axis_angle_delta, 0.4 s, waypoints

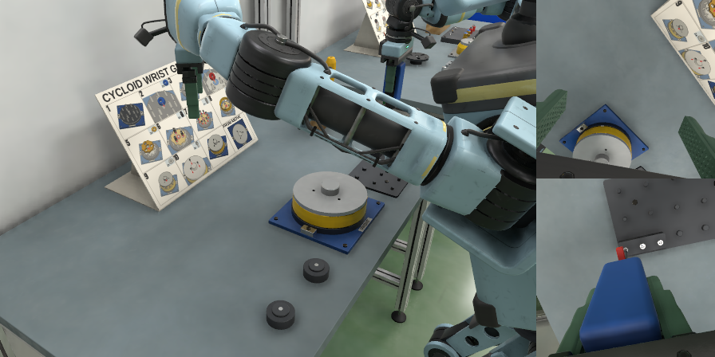R 400 -356 196, -1 0 -100, -1 100 0, 42. L 618 188 301, 0 0 -100, 60 -80 0, 110. Base. Camera 12 855 688, 46 -70 -54, -84 -54 0

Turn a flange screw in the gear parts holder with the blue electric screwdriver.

right position: 0.0 0.0 -0.2; gripper: 3.2
left position: 0.0 0.0 0.0
base: 0.0 0.0 0.0
